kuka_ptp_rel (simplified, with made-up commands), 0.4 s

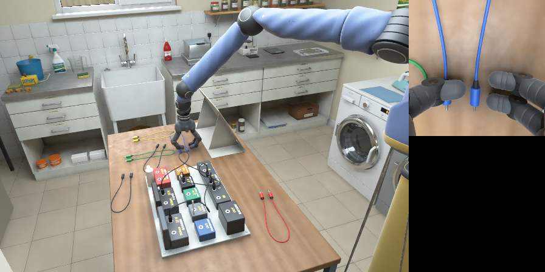R joints -50 95 -6 66 -37 22 -77, 349 -1044 13, 0 0 -100, -93 38 0, 25, tips 0 -25 159, 15 23 160, -15 23 160. Torso joints 943. Base. Camera 1113 113 871, -53 -69 -50, -78 62 -3

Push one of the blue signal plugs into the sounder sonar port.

PTP_REL {A1 -1.93, A2 -0.75, A3 0.88, A4 0.32, A5 0.95, A6 -0.55, A7 0.00}
SET_torso({t1 3.4})
